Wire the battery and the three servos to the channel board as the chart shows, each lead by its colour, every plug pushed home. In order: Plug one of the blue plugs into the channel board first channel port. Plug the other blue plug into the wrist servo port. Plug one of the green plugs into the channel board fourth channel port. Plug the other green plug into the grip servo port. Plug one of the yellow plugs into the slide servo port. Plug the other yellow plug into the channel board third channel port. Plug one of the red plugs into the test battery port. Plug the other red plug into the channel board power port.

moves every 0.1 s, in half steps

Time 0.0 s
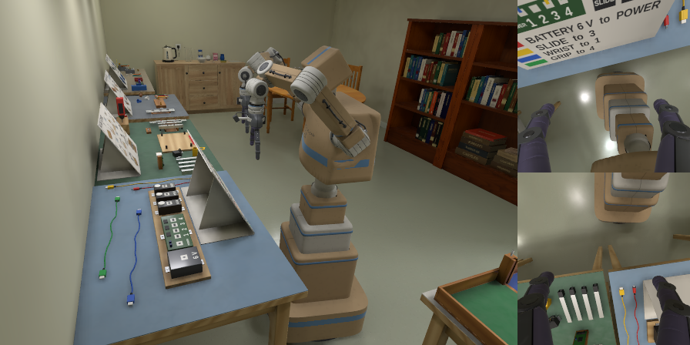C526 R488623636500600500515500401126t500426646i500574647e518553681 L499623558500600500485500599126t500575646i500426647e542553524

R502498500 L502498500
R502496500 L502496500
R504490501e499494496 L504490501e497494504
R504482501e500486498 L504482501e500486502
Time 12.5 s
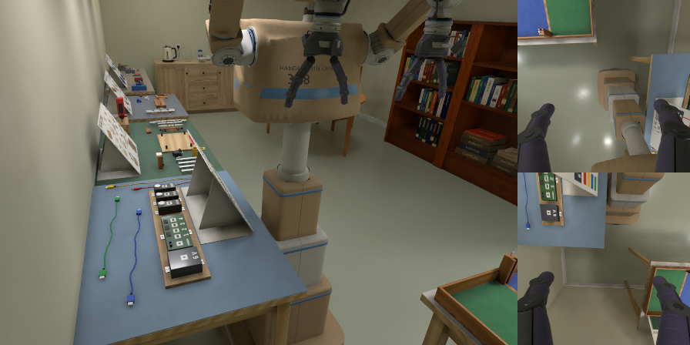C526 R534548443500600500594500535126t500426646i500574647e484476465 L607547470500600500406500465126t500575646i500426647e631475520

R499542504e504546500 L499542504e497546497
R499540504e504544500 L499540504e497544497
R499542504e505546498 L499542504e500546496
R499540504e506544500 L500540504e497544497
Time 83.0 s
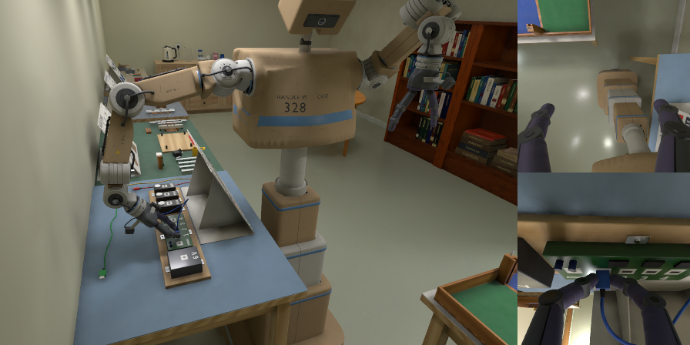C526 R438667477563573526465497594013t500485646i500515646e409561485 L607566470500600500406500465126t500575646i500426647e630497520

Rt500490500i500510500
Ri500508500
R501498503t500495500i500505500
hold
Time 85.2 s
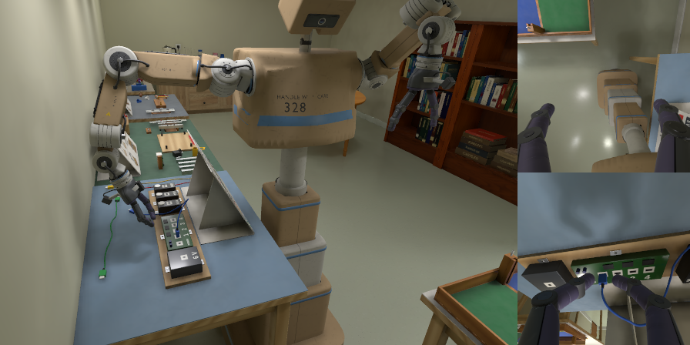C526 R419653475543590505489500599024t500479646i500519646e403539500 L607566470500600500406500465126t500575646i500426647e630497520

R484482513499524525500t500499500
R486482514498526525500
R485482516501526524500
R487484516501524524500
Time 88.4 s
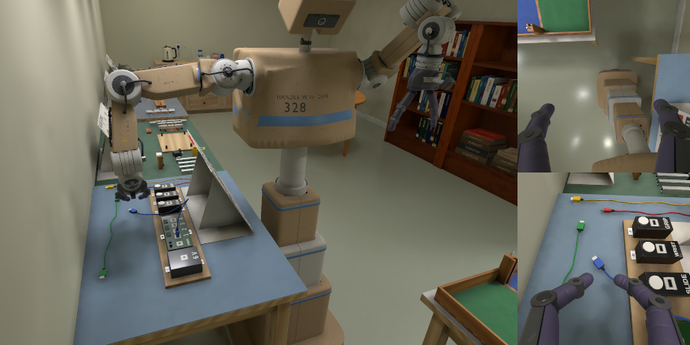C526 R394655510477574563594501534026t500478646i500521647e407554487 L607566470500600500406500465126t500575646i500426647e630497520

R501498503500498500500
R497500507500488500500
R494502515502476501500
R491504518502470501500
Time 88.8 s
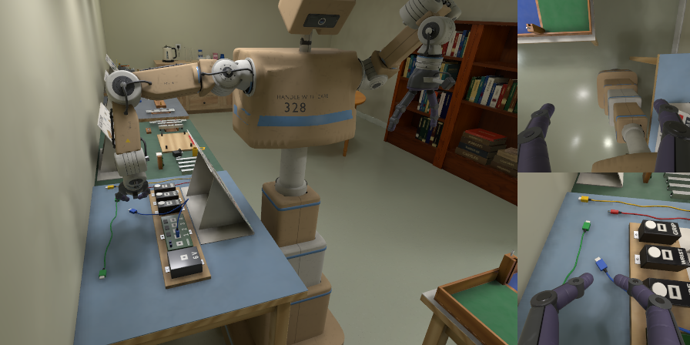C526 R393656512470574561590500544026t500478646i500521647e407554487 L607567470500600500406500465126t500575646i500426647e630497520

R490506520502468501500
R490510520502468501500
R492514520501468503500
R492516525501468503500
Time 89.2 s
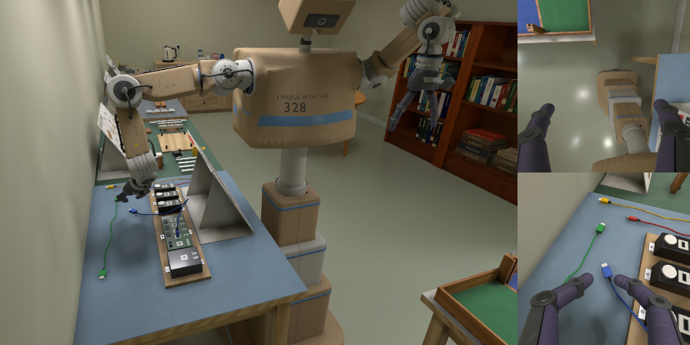C526 R390658515456573553578501563026t500478646i500521647e407557487 L607567470500600500406500465126t500575646i500426647e630497520

R494520526501468503500
R494522530503468503500
R495526528501468503500
R495536528501470503500
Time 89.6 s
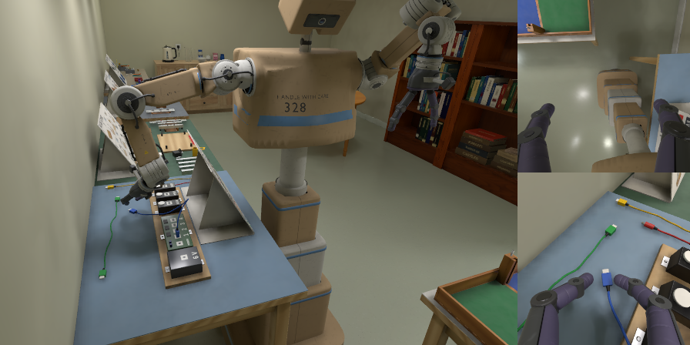C526 R388664520444571543562500579026t500478646i500521647e409563487 L607567470500600500406500465126t500575646i500426647e630497520

R493544527501472503500
R496542522501478503500e520550493
R498530516499484502500
R501514507
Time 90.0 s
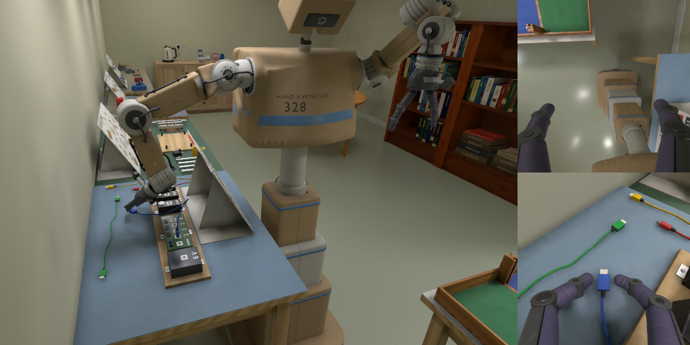C526 R387672523438570536550501586026t500478646i500521647e412573486 L607567470500600500406500465126t500575646i500426647e630497520

hold
R499496502500500500500
R499498502
hold
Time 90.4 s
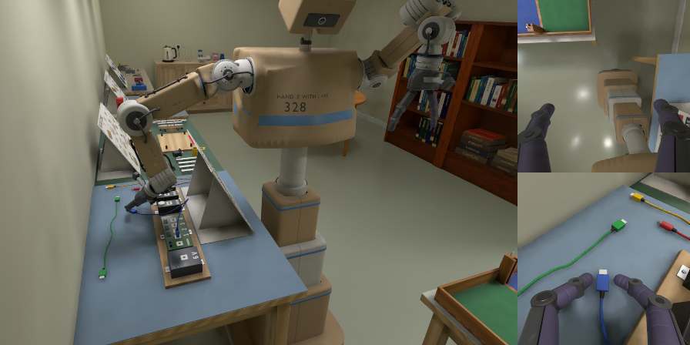C526 R387672523438570536550500587026t500478646i500521647e413573486 L607567470500600500406500465126t500575646i500426647e630497520

hold
R502504501
R500510500
R500512500
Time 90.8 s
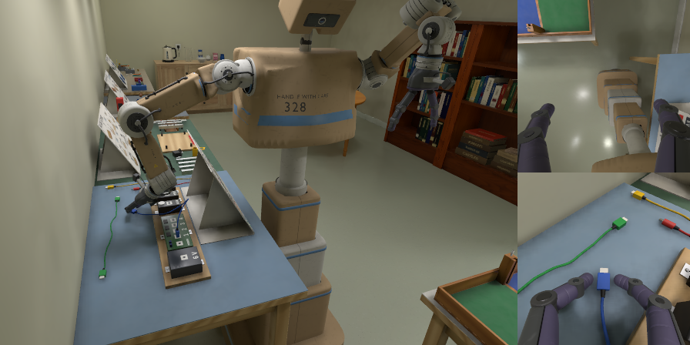C526 R387674523438570536550500587026t500478646i500521647e413574486 L607567470500600500406500465126t500575646i500426647e630497520

R500510500
R502508501
R503506503
hold
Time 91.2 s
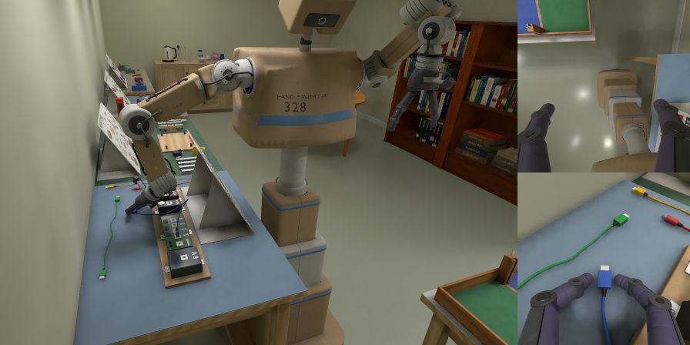C526 R387676523437569536550501587026t500478646i500521647e414576486 L607567470500600500406500465126t500575646i500426647e630497520

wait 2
Rt500505500i500495500
hold
R501502503t500505500i500495500
Rt500506500i500495500
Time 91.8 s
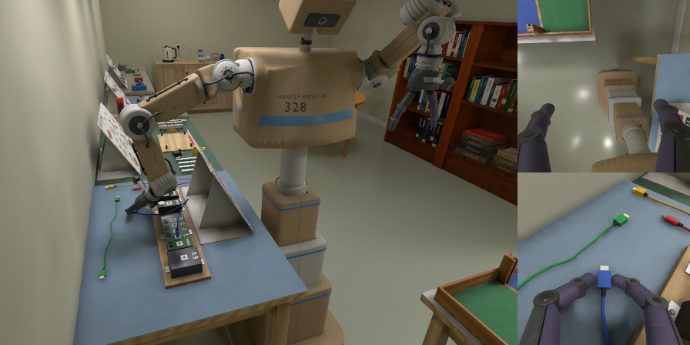C526 R387676523437569535550501587019t500481646i500517647e414576486 L607567470500600500406500465126t500575646i500426647e630497520

Ri500495500
Rt500506500i500495500
Rt500504498i500495498
Rt500512495i500485493
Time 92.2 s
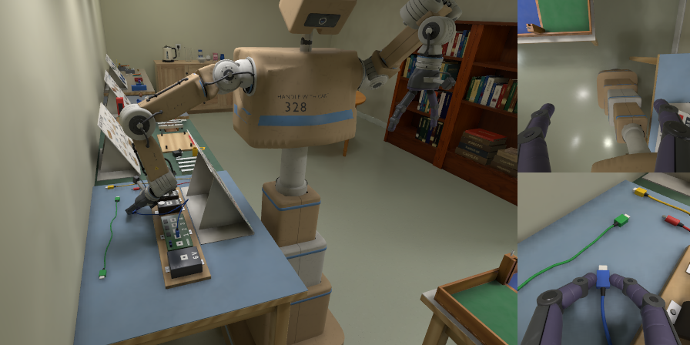C526 R387676523437569535550501587015t500483647i500514647e414576486 L607567470500600500406500465126t500575646i500426647e630497520

Rt500519491i500475487
Rt500521490i500473485
Ri500474487
R505500504t500519492i500475488
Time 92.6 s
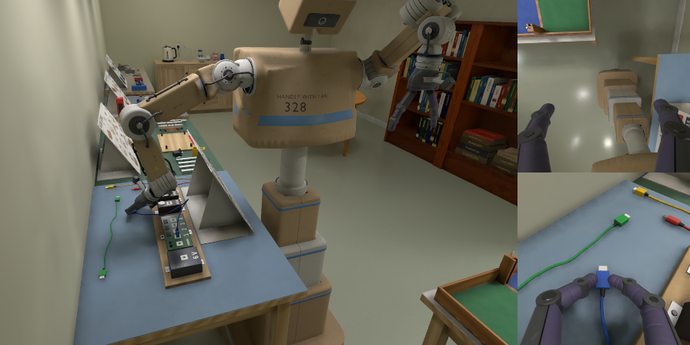C526 R387676523437569535550501587012t500484646i500513646e414576486 L607567470500600500406500465126t500575646i500426647e630497520

R503492503t500517493i500477489
R501482503i500478489
R500470500t500513495i500481492
R501464498t500508497i500489496
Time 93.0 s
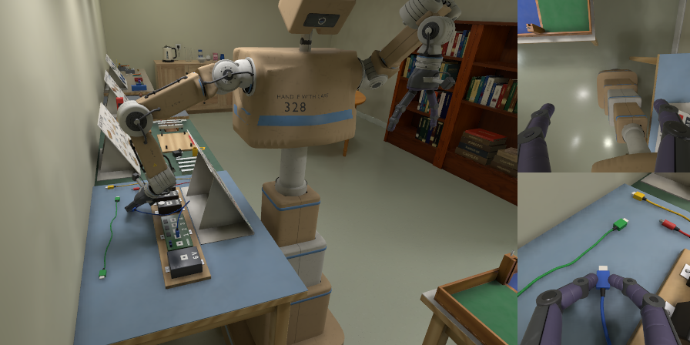C526 R387672523438570535550501587012t500484646i500513646e413574486 L607566470500600500406500465126t500575646i500426647e630497520

R501474498t500507498i500491497
R500486500
hold
hold
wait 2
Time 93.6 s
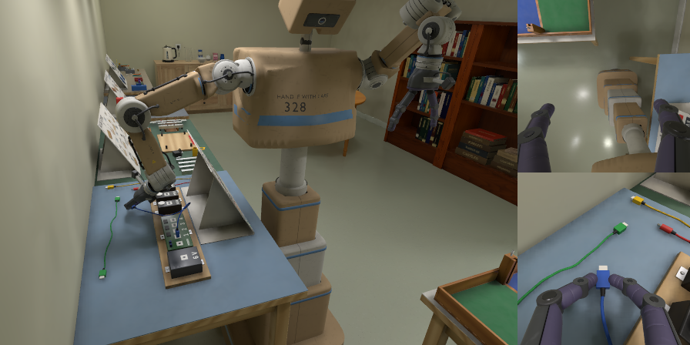C526 R387670522438570536550501587013t500484646i500514646e412571486 L607567470500600500406500465126t500575646i500426647e630497520

hold
R499498504
hold
hold
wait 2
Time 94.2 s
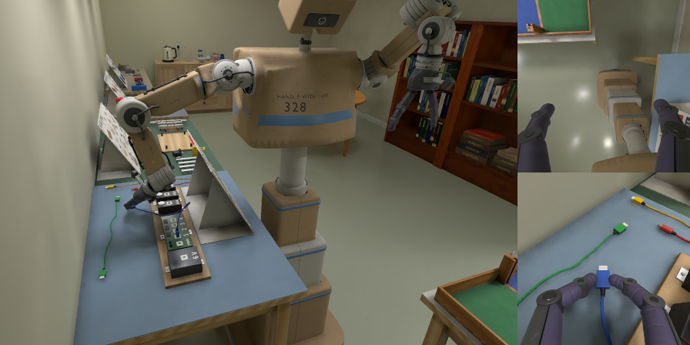C526 R386670522438570536550500587013t500484646i500514646e412571486 L607567470500600500406500465126t500575646i500426647e630497520

R505488498495490491500
R507480494492480482500
R509474495490476477500
R510476497490476477500t500509496i500488495
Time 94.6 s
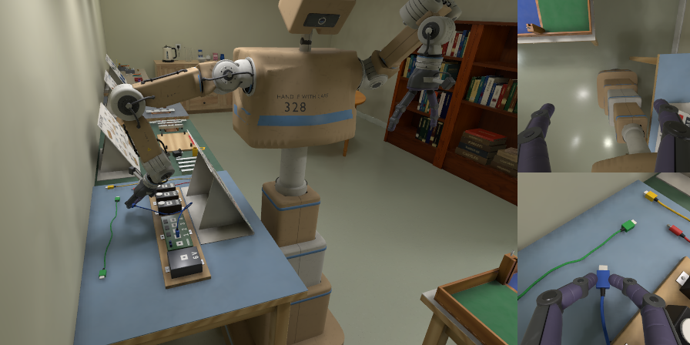C526 R388667521442578524539500592013t500484646i500514646e408563489 L607566470500600500406500465126t500575646i500426647e630497520

R510476497491476475500t500511496i500486494
R510478496491474475500t500512495i500484493
R511478494491474473500t500513495i500482492
R509478493493474474500t500514494i500480491
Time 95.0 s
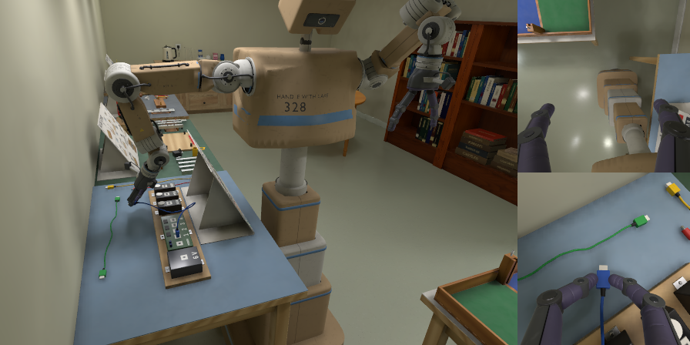C526 R390663519453588511522499597012t500485646i500514646e405550493 L607567470500600500406500465126t500575646i500426647e630497520

R509480493494474472500
R509486495494476472500
R510490496496476473500
R509490495498474473500
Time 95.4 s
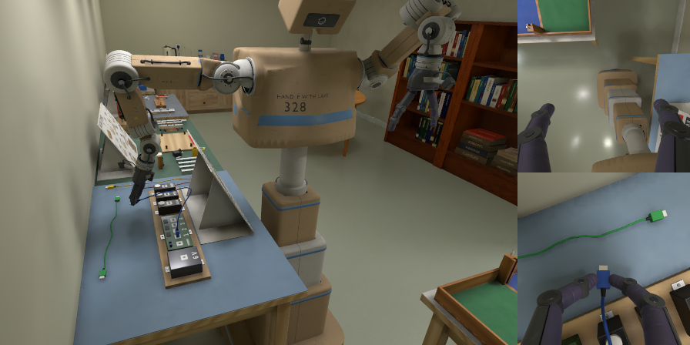C526 R392661517469595502505499600012t500485646i500514646e405543494 L607567470500600500406500465126t500575646i500426647e630497520

R510492496498474473500t500511495i500483492
R509494495498476473500t500513494i500481491
R509496495500478472500t500509497i500487495
R507496494502478473500t500506498i500491497
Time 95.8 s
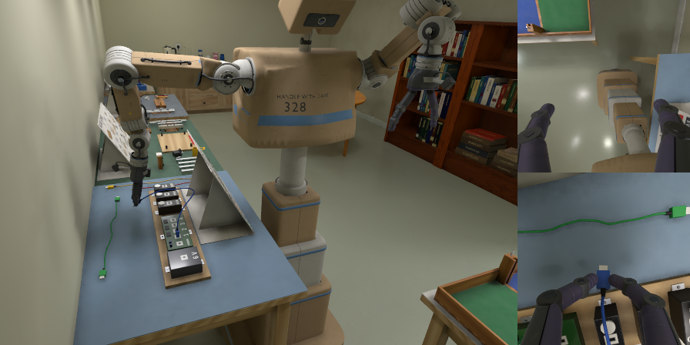C526 R394661516488599499488500599012t500484646i500514646e405540494 L607567470500600500406500465126t500575646i500426647e630497520

R507498492504478474500
R507498492504476474500
R507498492506476474500
R510498491508478475500
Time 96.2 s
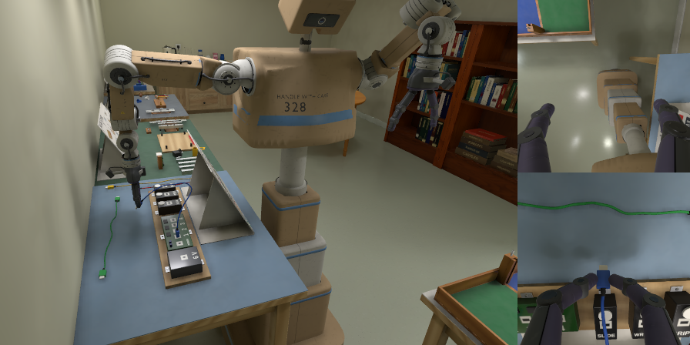C526 R397661514506600502472500596013t500484646i500514647e405540494 L607567470500600500406500465126t500575646i500426647e630497520

R509498493508480475500
R509498493510478474500
R511500494510478474500
R514502493512478477500
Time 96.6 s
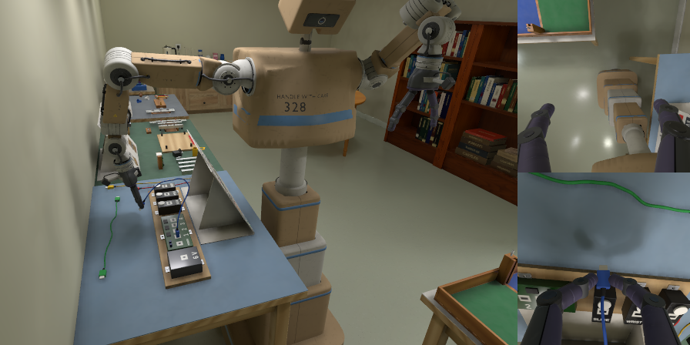C526 R399661512523597511458500591013t500484646i500514647e405541494 L607567470500600500406500465126t500575646i500426647e630497520

R513502494512476477500
R514500493513476477500
R516500493513476477500
R516502493514476480500
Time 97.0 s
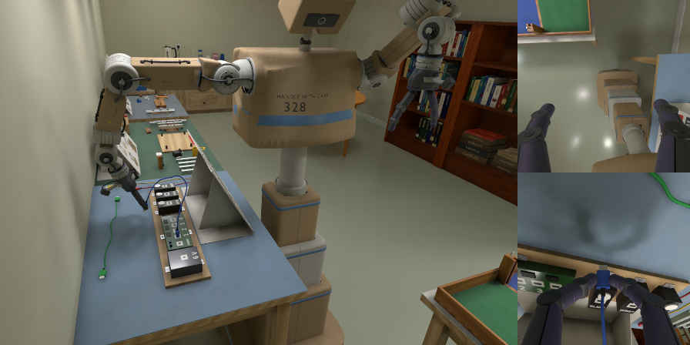C526 R402662511535590524443500582013t500484646i500514647e405544492 L607567470500600500406500465126t500575646i500426647e630497520

R516504493516474481500
R516504491516474481500
R518508492516474483500i500490496
R521512496517474483500
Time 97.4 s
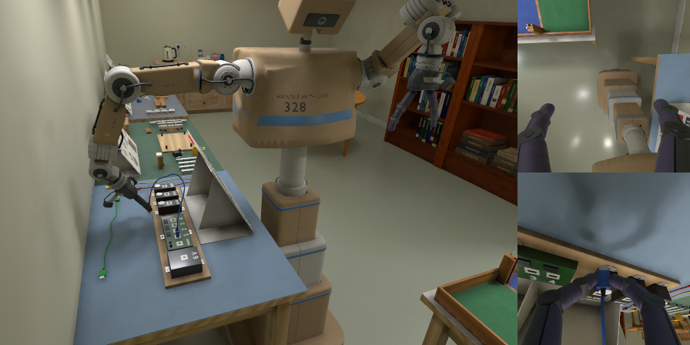C526 R406663509540582540429500570013t500484646i500514647e406551491 L607567470500600500406500465126t500575646i500426647e630497520

R522516498519474486500t500508497i500487495
R522518500519474486500t500507498i500490496
R519514501515478489500t500508497i500488495
R518508503511484494500t500510496i500486494
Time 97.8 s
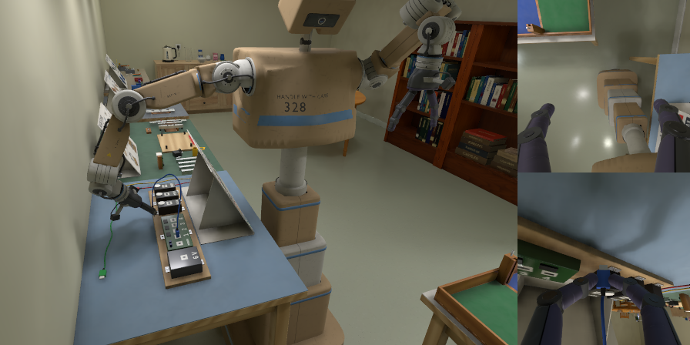C526 R409667509540573555419500558013t500484646i500514646e409566488 L607567470500600500406500465126t500575646i500426647e630497520

R511504504508490497500t500511495i500484493
Rt500510496i500486494
Rt500506498i500491497
R502496505
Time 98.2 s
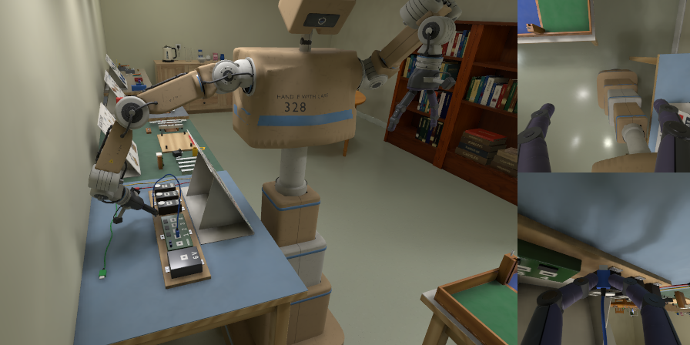C526 R410667509539571558417500556013t500484646i500514646e411570486 L607566470500600500406500465126t500575646i500426647e630497520

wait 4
R503496503
hold
hold
R506496513
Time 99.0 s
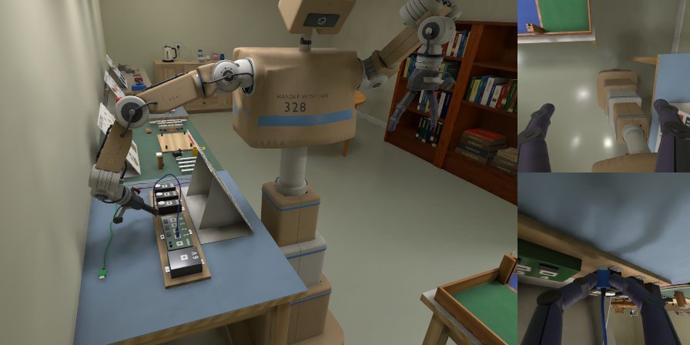C526 R410667509539571558417500556013t500484646i500514647e411570486 L607567470500600500406500465126t500575646i500426647e630497520

R508496518t500504498i500493497
R508498518t500504499i500494498
R506498511t500503499
R506498511i500495498
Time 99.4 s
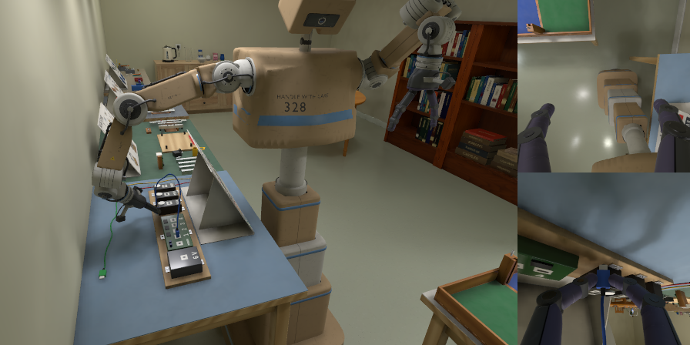C526 R411667512539571558417500556013t500484646i500514647e410568487 L607567470500600500406500465126t500575646i500426647e630497520

R507498509
R505498509
R505496509
hold
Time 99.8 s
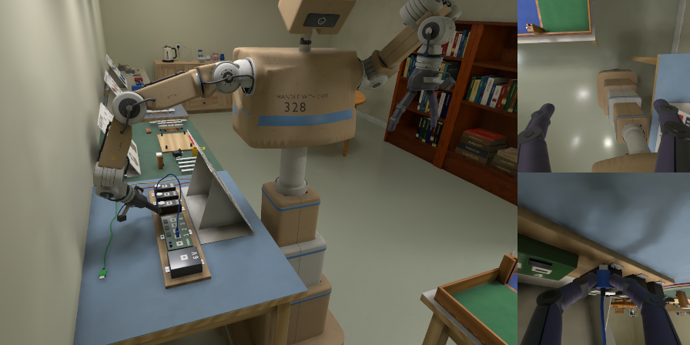C526 R412668512539571558417500556013t500484646i500514646e409567488 L607567470500600500406500465126t500575646i500426647e630497520

hold
Rt500504499i500494498
Rt500505498i500493497
Rt500506498i500492497
R503498508
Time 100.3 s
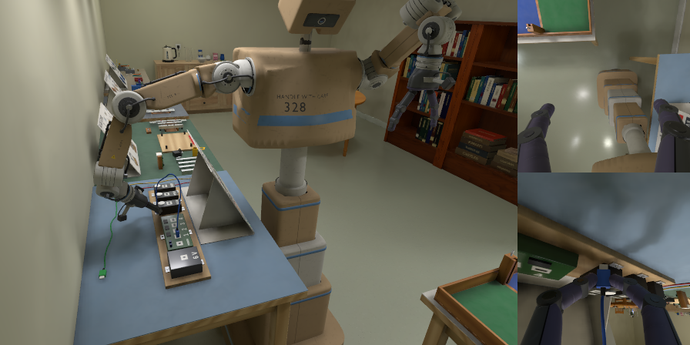C526 R412668513539571558417500556013t500484646i500514646e409566488 L607567470500600500406500465126t500575646i500426647e630497520

R505498509
hold
hold
R504496506t500507497i500490496
R502496505t500512495i500482492
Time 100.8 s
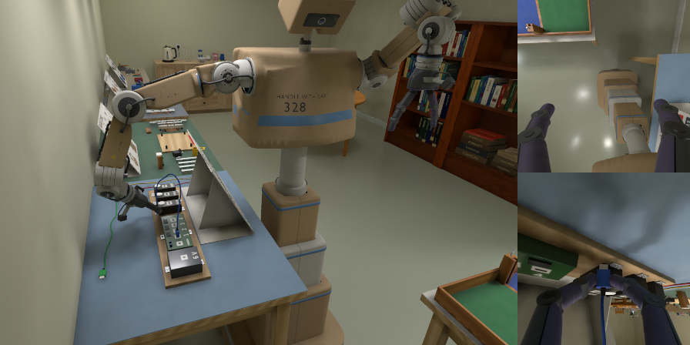C526 R412668513539572558417500556013t500484646i500514646e409566488 L607567470500600500406500465126t500575646i500426647e630497520

R501492503t500517492i500476488
R498486499i500475488
R496472494t500514494i500479491
R496464490t500508497i500486495
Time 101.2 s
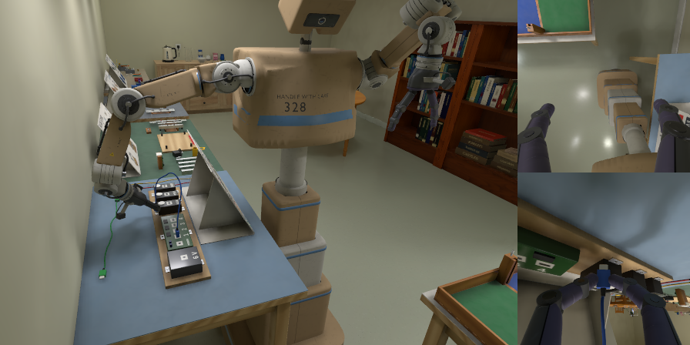C526 R411664511539571558417500556012t500485645i500513646e409565488 L607566470500600500406500465126t500575646i500426647e630497520

R498470495t500507498i500489496
R500486500
hold
hold
